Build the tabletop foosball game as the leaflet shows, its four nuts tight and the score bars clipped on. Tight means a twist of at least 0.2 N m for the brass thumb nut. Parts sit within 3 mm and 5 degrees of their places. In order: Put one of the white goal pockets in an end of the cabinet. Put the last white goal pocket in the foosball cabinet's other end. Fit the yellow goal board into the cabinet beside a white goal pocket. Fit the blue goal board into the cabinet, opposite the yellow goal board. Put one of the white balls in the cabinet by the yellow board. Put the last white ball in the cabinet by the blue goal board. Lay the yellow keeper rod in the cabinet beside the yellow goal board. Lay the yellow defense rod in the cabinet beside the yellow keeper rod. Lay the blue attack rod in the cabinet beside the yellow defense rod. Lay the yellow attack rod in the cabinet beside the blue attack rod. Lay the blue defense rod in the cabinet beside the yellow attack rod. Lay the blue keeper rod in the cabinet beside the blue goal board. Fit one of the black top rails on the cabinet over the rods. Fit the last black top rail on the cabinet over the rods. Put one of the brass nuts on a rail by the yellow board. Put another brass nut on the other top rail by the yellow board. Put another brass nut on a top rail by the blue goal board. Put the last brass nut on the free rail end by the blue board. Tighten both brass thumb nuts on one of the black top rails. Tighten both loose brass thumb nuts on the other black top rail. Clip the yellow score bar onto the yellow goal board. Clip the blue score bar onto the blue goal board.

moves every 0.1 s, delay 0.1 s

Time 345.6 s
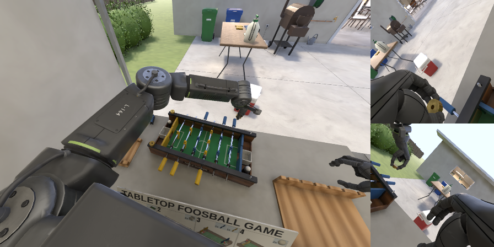C548 R617598285501591541502459591038t512514605i520564605m505565605r492534556l482533550e613544175 L569609356499600499432499427018t513475604i520446605m505443605r492464547l482465543e477550327

L550520475501511499500t501489497i499505499e545538474
L530531485500507499500t500491497i500504499m500506498e529542479
L514533493t500493498i500503499m500505498e517537485
L503523498t500494498i500502499m500504498e507525492
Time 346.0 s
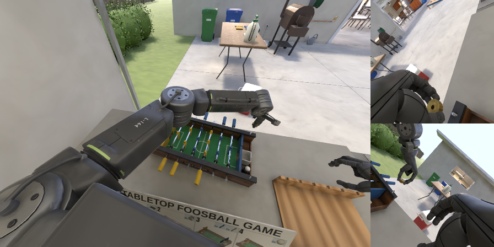C548 R617598285501591541502459591038t512514605i520564605m505565605r492534556l482533550e613545175 L585615348500600499423499436018t513475604i520446605m505444605r492464547l482465543e493560319

L499512500t500495499r500500501l500500501e503512496
Lt500496499i500501500m500503499r500500502
L498501499501500500500t500493498i499502500m500504499l501500502
Lt500491498i499503500l501500500
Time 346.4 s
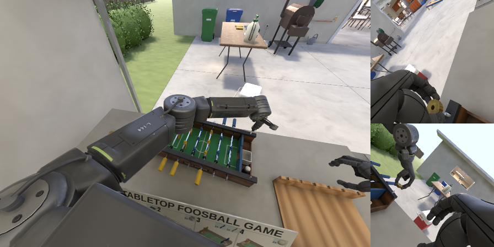C548 R617598285501591541502459591038t512514605i520564605m505565605r492534556l482533550e613545175 L586619348500600499423500436019t513476604i520445605m505444605r492464548l482465544e494566317

Lr500500499
L499503500t500493498l500500499
L499511500t500494498i500503499
L499516500t500495499i500502499
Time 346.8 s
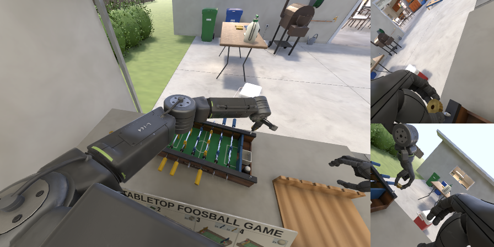C548 R617598285501591541502459591038t512514605i520564605m505565605r492534556l482533550e613545175 L586620348500600500423500436018t513475604i520445606m505443605r492464548l482465544e494566317

L499516500t500496499m500503499r500500501l500500501
L498513499t500495499
L498509499t500494499m500504499
L498506499
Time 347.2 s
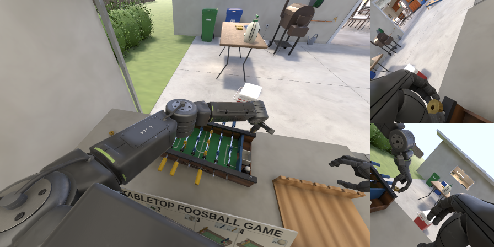C548 R617598285501591541502459591038t512514605i520564605m505565605r492534556l482533550e613545175 L586625348500600500423500436019t513476604i520446605m505443605r492464549l482465544e495569316

L498503498
L499502498
Lt500495499m500503499
L500501500t500496499i500501500r500501501l500501501
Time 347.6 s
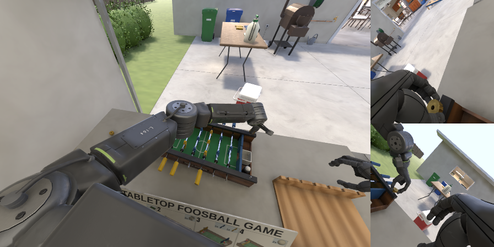C548 R617598285501591541502459591038t512514605i520564605m505565605r492534556l482533550e613545175 L586627348500600500423500436019t513476605i520446605m505443605r492464549l482465544e495570316

L499501501
L499501501
L498501501r500500501
L497501500
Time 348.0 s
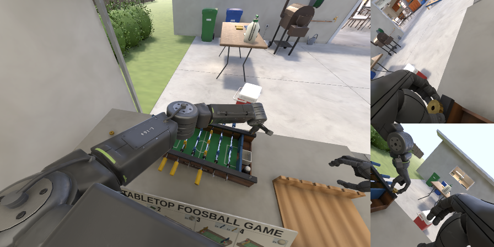C548 R617598285501591541502459591038t512514605i520564605m505565605r492534556l482533550e613545175 L586627348500600500423500436019t513476605i520446605m505444605r492465550l482466545e496570316

L497501499t500496499i500501500m500501500l501500501
L497501498
L498501499
L499501499t500496499r500500501
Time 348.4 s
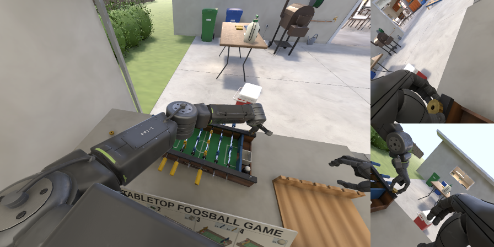C548 R617598285501591541502459591038t512514605i520564605m505565605r492534556l482533550e613545175 L586628348500600500423500436019t513476604i520446605m505443605r492465551l482466546e495570316

hold
Lt500496499
Lt500495499i499502499m500502499
Lm500503499r500500499
Lt500494499l500500499
Lt500495499m500502499
Lt500499500i500501500m500501500l500499500
L498499500t500501500i500499500m500499500r500500501l500500501
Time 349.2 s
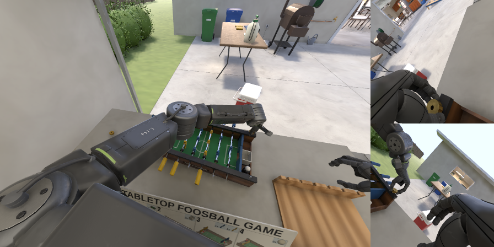C548 R617598285501591541502459591038t512514605i520564605m505565605r492534556l482533550e613545175 L586628348500600500423500436019t513476604i520446605m505443605r492465551l482466546e496570316

L498498499t500502500i500498500m500498500
L498497499t500502500i500497500m500497500
L498493499t500503500i500497500m500497500
L497489499t500506500i500493500m500494500r500500501
L497480498t500508500i500492500m500494500r500500502l500500501
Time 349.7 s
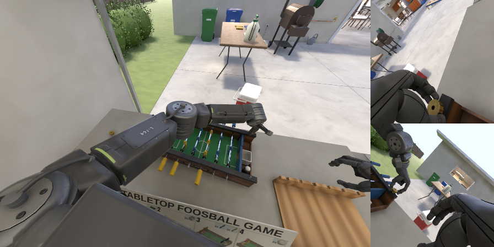C548 R617598285501591541502459591038t512514605i520564605m505565605r492534556l482533550e613545175 L586627348500600500423500436025t513479605i520442605m505440605r492465552l482466547e495570316

L491473498500499500500t500507500i500493500l500501502
L472468500500498500500
L448469503500496500500r500500501l500501502
L424480507500495500500e423488535
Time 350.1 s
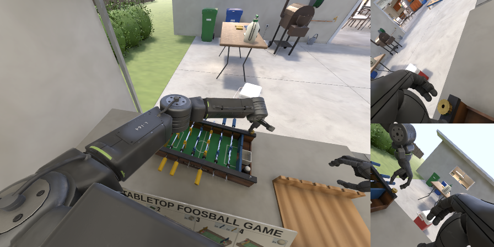C548 R617598285501591541502459591038t512514605i520564605m505565605r492534556l482533550e613545175 L581619348500600500424500435039t513486605i520435605m505435605r492465553l482467548e491567319

L409491509499494500500r500500501e412492530
L402499507499494500500r500501501e410493522
L402502505499494501500
L405503503499494501500
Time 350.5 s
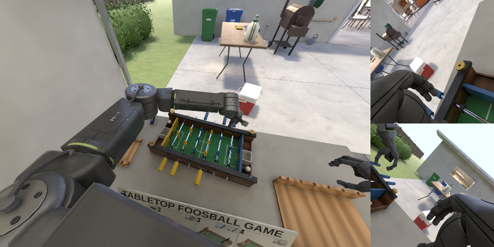C548 R617598285501591541502459591038t512514605i520564605m505565605r492534556l482533550e614544175 L554616351501600501428501431040t513487605i520434605m505434605r492466555l482468549e465563330

L407504503499494501500r500500501
L408502504499493501500
L407501505499493501500e419493480
L405502507499493501500e419491472
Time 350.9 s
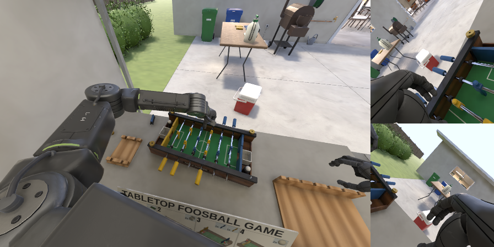C548 R617598285501591541502459591038t512514605i520564605m505565605r492534556l482533550e614544175 L525616353501600501433502426040t513487605i520434605m505434605r492466556l482468549e436563330

L404504509499494501500e420490464
L404503511499494501500
L404502512499494500500
L405504510499493500500
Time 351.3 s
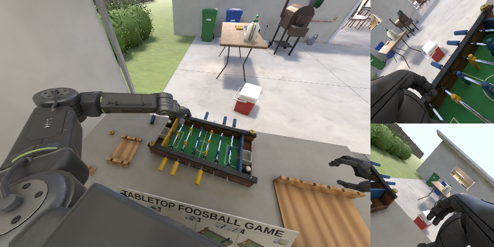C548 R617598285501591541502459591038t512514605i520564605m505565605r492534556l482533550e614544175 L495617356500600501439501421040t513487605i520434605m505434605r492466556l482468549e411560320

L405506509499493500500
L405505507499493501500
L404502508500494501500
L407501507500494501500
